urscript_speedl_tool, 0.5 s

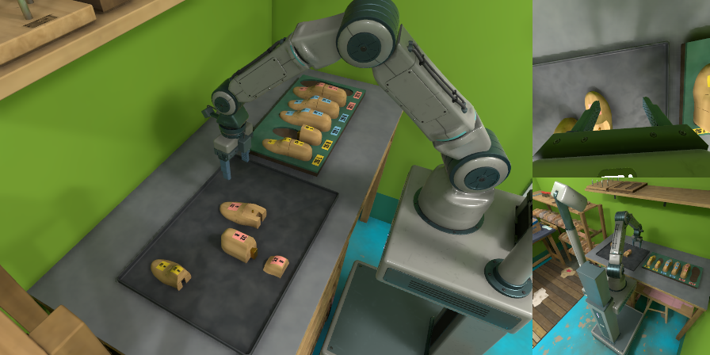R -85 699 745, 0 100 0, 54 0 84, 76. Base. Camera 802, 0 71 71, 100 0 0

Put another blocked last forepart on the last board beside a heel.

speedl(in_tool([-0.027, -0.274, 0.016, 0.00, 0.01, 0.04]), a=5)
rq_move(79)
set_base([0.000, 0.000, 0.000])
